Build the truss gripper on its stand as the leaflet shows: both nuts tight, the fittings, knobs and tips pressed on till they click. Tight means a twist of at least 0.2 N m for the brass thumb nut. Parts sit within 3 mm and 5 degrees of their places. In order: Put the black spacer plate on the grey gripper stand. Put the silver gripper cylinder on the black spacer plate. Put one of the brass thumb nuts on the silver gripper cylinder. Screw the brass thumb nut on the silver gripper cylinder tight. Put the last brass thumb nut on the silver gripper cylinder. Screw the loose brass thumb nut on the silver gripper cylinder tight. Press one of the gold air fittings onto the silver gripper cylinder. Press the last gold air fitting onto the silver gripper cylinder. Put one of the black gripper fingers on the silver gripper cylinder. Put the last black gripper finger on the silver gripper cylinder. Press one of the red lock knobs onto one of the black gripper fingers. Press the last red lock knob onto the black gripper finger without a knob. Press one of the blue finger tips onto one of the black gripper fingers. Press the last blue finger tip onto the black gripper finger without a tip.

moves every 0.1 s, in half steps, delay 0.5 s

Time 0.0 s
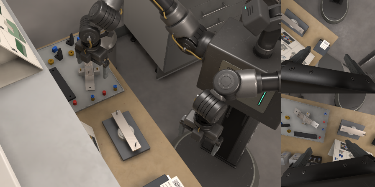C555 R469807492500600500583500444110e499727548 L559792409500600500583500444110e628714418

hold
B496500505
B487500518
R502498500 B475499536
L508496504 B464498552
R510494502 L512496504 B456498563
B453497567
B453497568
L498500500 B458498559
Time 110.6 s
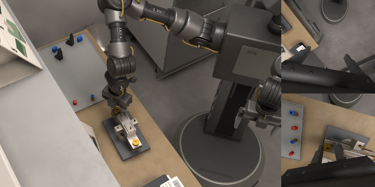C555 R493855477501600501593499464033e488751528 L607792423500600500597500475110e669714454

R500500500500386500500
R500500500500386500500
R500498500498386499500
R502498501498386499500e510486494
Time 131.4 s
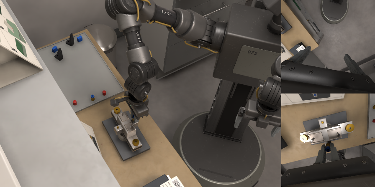C555 R510847464499600499453500588015e496741513 L607792423500600500597500475110e669714454

R502498501502500499500
R501498502
R501502502
R501506502
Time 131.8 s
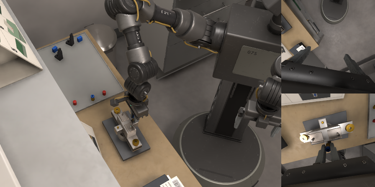C555 R510847464500600499453500588015e496741513 L607792423500600500597500475110e669714454

R502510501
R501510498
R501510498
R500510500
R500510500
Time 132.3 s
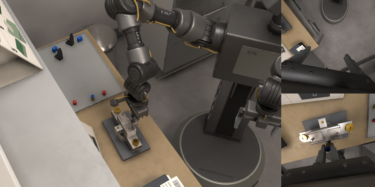C555 R510847464500600500453500588015e496741513 L607792423500600500597500475110e669714454

R500510500
R500500500
hold
hold
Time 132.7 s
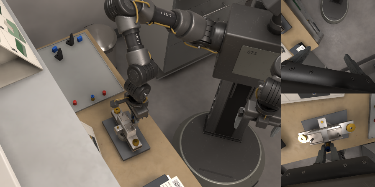C555 R510849464500600501453500588015e495742512 L607792423500600500597500475110e669714454

hold
hold
hold
R500498500
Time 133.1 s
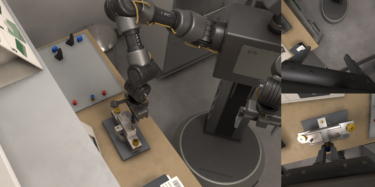C555 R510849464500600500453500588015e495742512 L607792423500600500597500475110e669714454

R500496500
hold
hold
hold
R502498501
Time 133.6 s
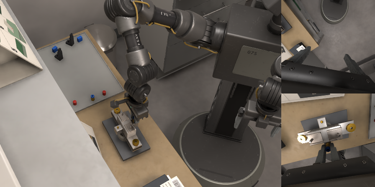C555 R510849464500600500453500588015e495742512 L607792423500600500597500475110e669714454

hold
hold
hold
R502500501500500500514
R502500501500500500509
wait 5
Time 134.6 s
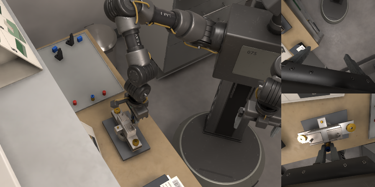C555 R510849464500600500453500588020e495742512 L607792423500600500597500475110e669714454

R498470501
R492442506
R479436532
R466454563500500500506
R453488587
R446518593
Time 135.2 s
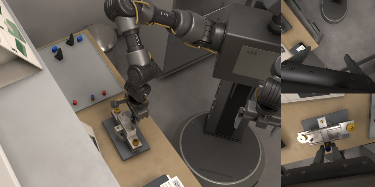C555 R511849464500600500453500588024e496741512 L607792423500600500597500475110e669714454

R435538586
R426540575
R416538566
R408536562
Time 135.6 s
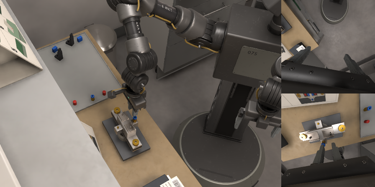C555 R506838472500600500453500588030e495740529 L608792423500600500597500475110e669714454

R404536555
R404538548
R412540542
R428540534
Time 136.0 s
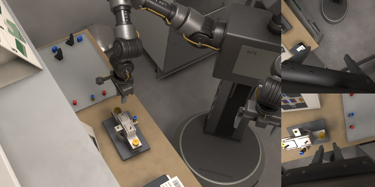C555 R492845488501600500452501588030e489751546 L607792423500600500597500475110e669714454

R452542524
R473542515
R488530507
hold
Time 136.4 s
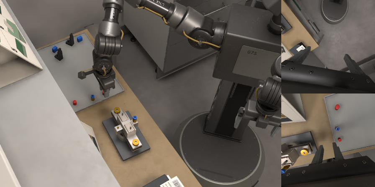C555 R474852499501600500452501588030e488757552 L607792423500600500597500475110e669714454

R500500500
hold
hold
hold
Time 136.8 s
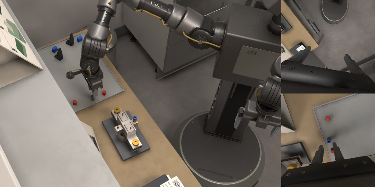C555 R465861503501600500452500588030e486761552 L607792423500600500597500475110e669714454

R500518500
R502536501
R502544501
R500540500
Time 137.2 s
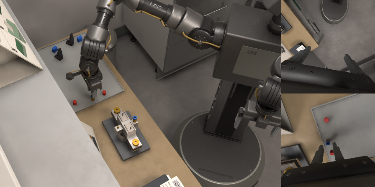C555 R465861503500600500453500588030e486761552 L607792423500600500597500475110e669714454

R500532500
R502524501
R502512501499500502500
R500504500
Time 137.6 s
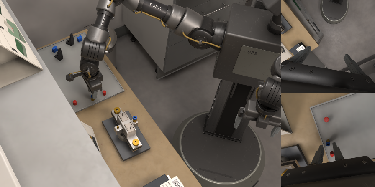C555 R465866503500600500453500588030e485765552 L607792423500600500597500475110e669714454

hold
hold
R500500500500500500477
hold
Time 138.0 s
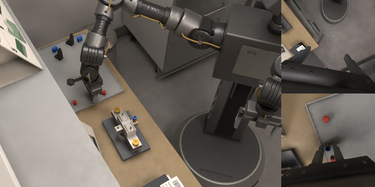C555 R465872503500600500453500588030e484769551 L607792423500600500597500475110e669714454

hold
hold
hold
hold
hold
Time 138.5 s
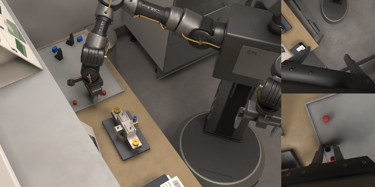C555 R465872503500600500453500588026e484769551 L607792423500600500597500475110e669714454

hold
R501478488
R504458472
R507444444e497492474
R513446423e492498452
R515450407e494486432
R519452400e501464413
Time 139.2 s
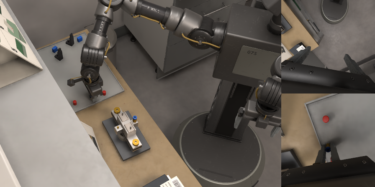C555 R465872503500600500453500588016e484768551 L607792423500600500597500475110e669714454

R529452400
R543450404498500499500
R556450416
R566450425
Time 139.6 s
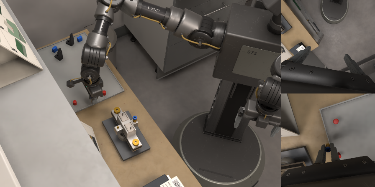C555 R467862491499600500453500588016e483767543 L607792423500600500597500475110e669714454

R572456435
R572462443
R565472451
R556486461
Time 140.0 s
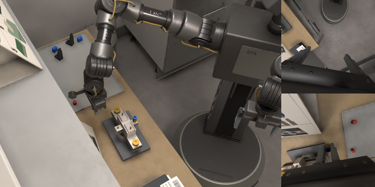C555 R473852472499600500453499588016e486756526 L607792423500600500597500475110e669714454

R537506477
R520520489
R507518496
hold
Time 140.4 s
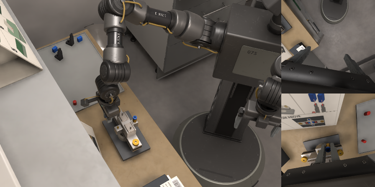C555 R487844459499600500453500588016e491748515 L607792423500600500597500475110e669714454

hold
hold
hold
hold
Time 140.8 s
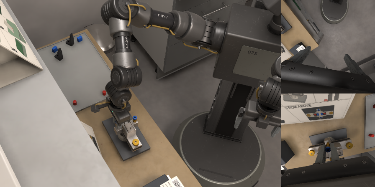C555 R494845455500600500453500588016e492748511 L607792423500600500597500475110e669714454

R499500502
R499502504501502498500
R501504504
R501504502
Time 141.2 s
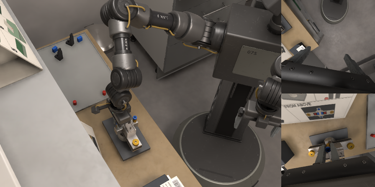C555 R494846455500600500453500588016e492748511 L607792423500600500597500475110e669714454

R502506501
R500510500
R500512500
R500512500
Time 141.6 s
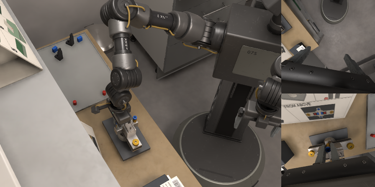C555 R494846455500600500453500588016e492749511 L607792423500600500597500475110e669714454

R500510500
R500510500
R499510502
R499510502
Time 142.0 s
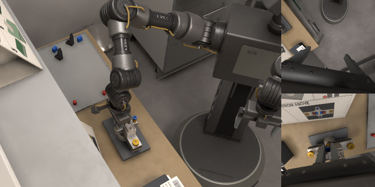C555 R494848455501600500454500589016e491750511 L607792423500600500597500475110e669714454

R499510502
R500500500
hold
hold
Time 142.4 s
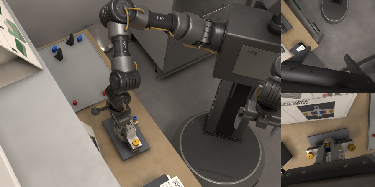C555 R494850455501600500453500589016e491751510 L607792423500600500597500475110e669714454

hold
hold
hold
R499498502
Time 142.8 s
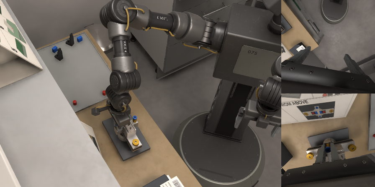C555 R494850455500600500454500589016e491750510 L607792423500600500597500475110e669714454

R499496502
hold
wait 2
R502498501
hold
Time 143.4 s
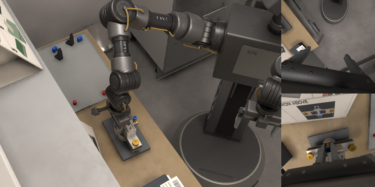C555 R494850455501600500454500589016e491750510 L607792422500600500597500475110e669714454

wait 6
R502500501500500500515
R502500501500500500508
hold
R500498500
hold
hold
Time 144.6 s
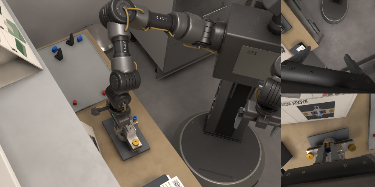C555 R494850455500600500454500589016e491750510 L607792423500600500597500475110e669714454

R500500500
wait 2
R499472502
R495444509
R482428528500506500500
R466438555500516500512
R448466577500524500500
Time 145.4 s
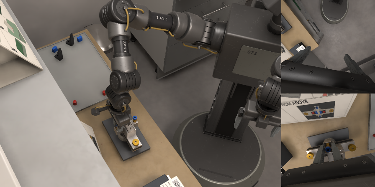C555 R494850455500600500454500589024e491750510 L607792423500600500597500475110e669714454

R438496591502526501500e482520588
R434514596502528501500e487520586
R436518597502530501500e499506581
R438516597502532501500e501510579
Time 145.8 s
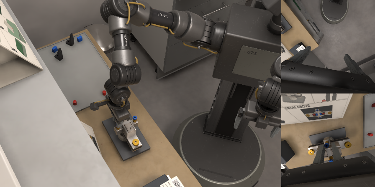C555 R492839459500600500456500590024e492746519 L607792422500600500597500475110e669714454

R438514597502534501500e505506572
R436514597501536502500e509502565
R432516597501536502500e511500559
R434516596502538501500
